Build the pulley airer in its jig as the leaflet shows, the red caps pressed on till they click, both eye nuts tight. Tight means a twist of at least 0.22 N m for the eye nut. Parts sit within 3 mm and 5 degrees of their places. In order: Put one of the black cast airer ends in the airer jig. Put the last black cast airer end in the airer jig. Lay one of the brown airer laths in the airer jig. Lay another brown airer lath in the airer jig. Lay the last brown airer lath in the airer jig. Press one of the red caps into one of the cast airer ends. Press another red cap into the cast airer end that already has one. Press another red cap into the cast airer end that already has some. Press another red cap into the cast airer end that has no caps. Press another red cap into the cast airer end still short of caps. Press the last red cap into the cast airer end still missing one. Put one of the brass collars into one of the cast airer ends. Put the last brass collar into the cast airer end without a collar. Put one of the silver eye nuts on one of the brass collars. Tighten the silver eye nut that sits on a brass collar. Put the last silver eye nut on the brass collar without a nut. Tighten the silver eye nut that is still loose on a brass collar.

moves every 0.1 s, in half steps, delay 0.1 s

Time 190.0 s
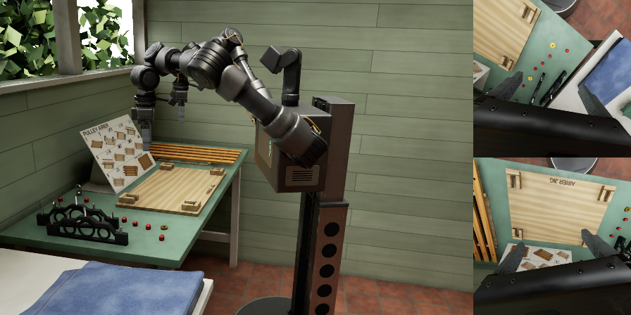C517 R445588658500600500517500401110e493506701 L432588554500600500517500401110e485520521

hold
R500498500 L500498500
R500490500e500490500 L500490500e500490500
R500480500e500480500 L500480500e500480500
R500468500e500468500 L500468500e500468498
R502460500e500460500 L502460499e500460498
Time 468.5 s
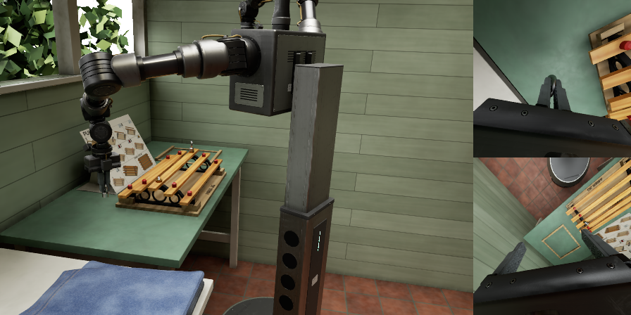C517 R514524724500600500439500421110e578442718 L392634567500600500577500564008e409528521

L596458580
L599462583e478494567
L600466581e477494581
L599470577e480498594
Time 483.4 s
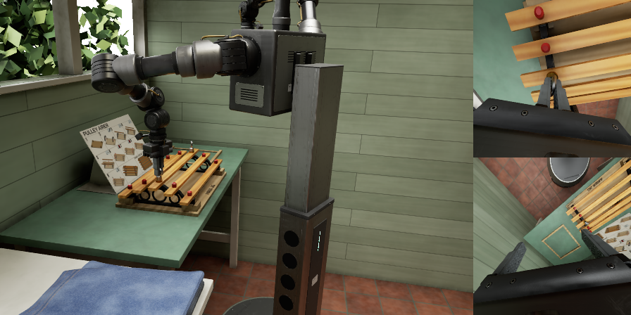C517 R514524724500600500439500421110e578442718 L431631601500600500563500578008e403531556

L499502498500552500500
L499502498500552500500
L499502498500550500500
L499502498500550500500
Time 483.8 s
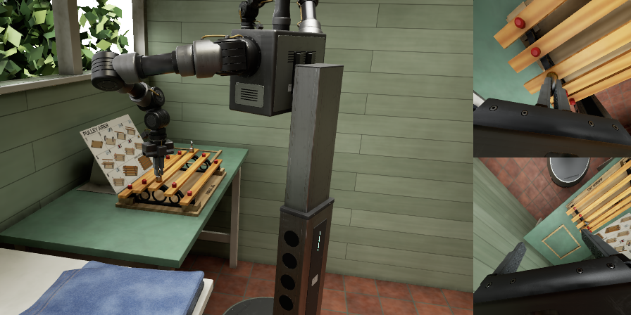C517 R514524724500600500439500421110e578442718 L431631601500600500585500552008e402530556

L499502498500548500500
L499502498500538500500
L500500500500498500500
hold
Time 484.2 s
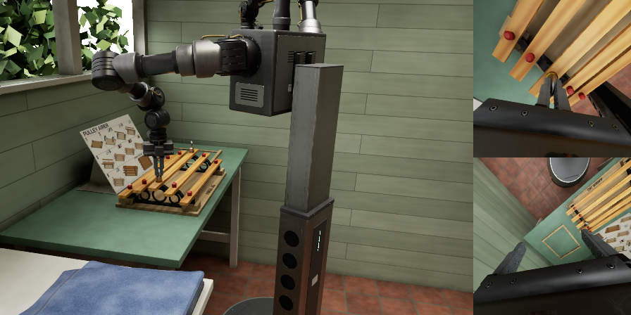C517 R514524724500600500439500421110e578442718 L431631600500600500596500529009e402530557

hold
hold
hold
L500500500500510500500
L500500500500520500500
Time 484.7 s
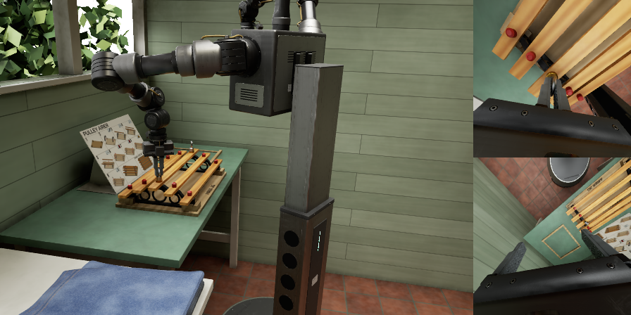C517 R514524724500600500439500421110e578442718 L431631601500600500594500535008e402530557

L500500500500520500500
hold
hold
hold
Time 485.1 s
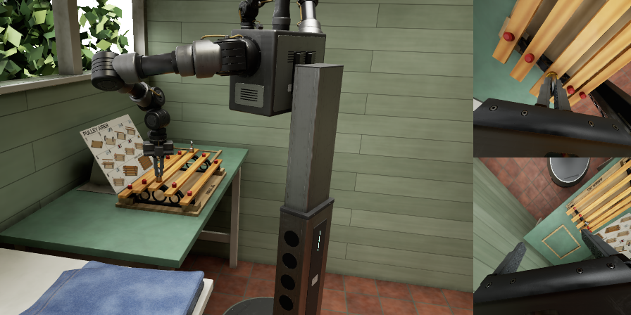C517 R514524724500600500439500421110e578442718 L431631600500600500596500527009e402530557

hold
hold
L498500501
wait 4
L498500501500504500527
hold
hold
hold
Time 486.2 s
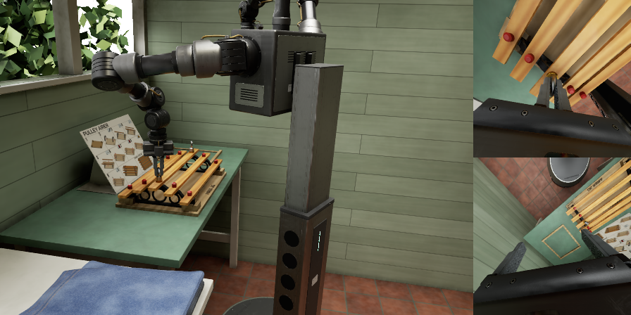C517 R514524724500600500439500421110e578442718 L431631601500600500596500527017e402530557

hold
hold
hold
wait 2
L500476500
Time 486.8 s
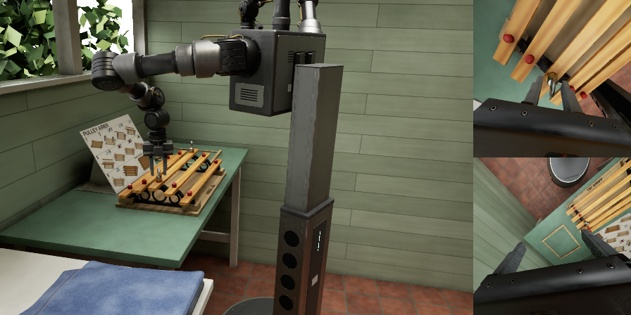C517 R514524724500600500439500421110e578442718 L431631601500600500597500526036e402530557

L500452498500500500540
L502430492500500500540
L505424481500500500540e495440478
L506424465500500500540
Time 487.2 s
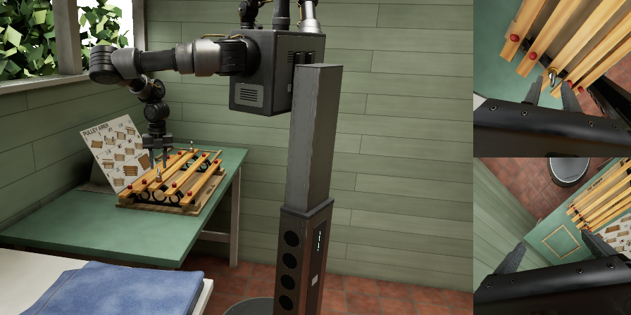C517 R514524724500600500439500421110e578442718 L431622600500600500597500526043e402525556

L511430447500500500540
L514434431500500500540
L514434423500500500532
L512444433
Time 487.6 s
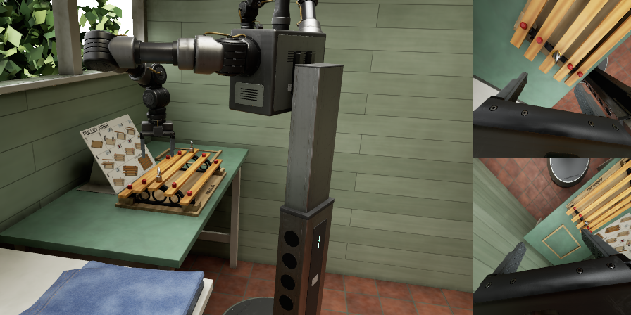C517 R514525724500600500439500421110e578442718 L433608589500600501597500526100e402514546

L508460450
L504478474
hold
L500500500499500498500
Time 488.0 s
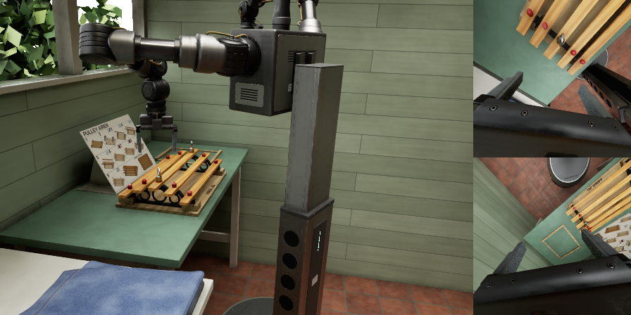C517 R514524724500600500439500421110e578442718 L434601581499600501597500526110e404509534

hold
hold
hold
hold
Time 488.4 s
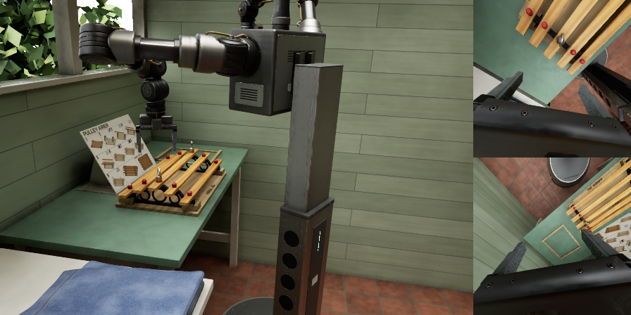C517 R514524724500600500439500421110e578442718 L434601581501600500597499526110e404509534

hold
hold
hold
hold
hold
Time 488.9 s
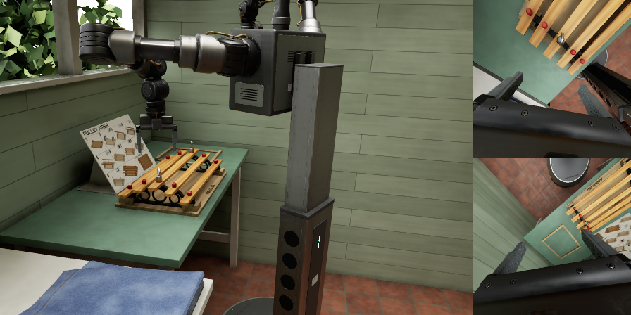C517 R514524724500600500439500421110e578442718 L434601581501600500597499526110e404509534

hold
hold
hold
hold
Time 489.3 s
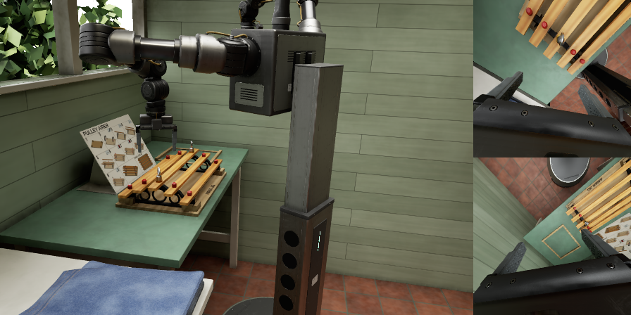C517 R514524724500600500439500421110e578442718 L434601581501600500597499526110e404509534

hold
hold
hold
hold
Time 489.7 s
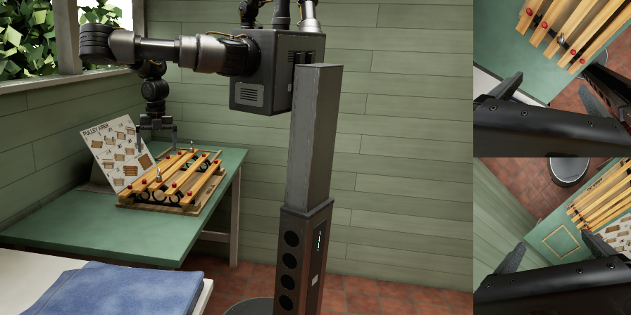C517 R514524724500600500439500421110e578442718 L434601581501600500597499526110e404509534

done
